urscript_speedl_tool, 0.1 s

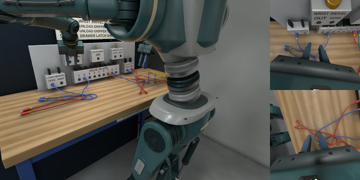R 50 207 926, -26 94 -22, -63 0 78, 26. L -327 177 792, -24 87 43, 89 2 45, 26. Base. Camera 345, 1 38 93, 100 -3 0

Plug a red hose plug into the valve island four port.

speedl(in_tool([0.120, -0.132, 0.191, 0.59, 0.52, -1.19]), a=5) # right
rq_move(195) # right
speedl(in_tool([-0.041, -0.144, -0.191, -0.22, 0.19, 0.38]), a=5) # left
rq_move(195) # left
set_base([0.000, 0.000, 0.00])
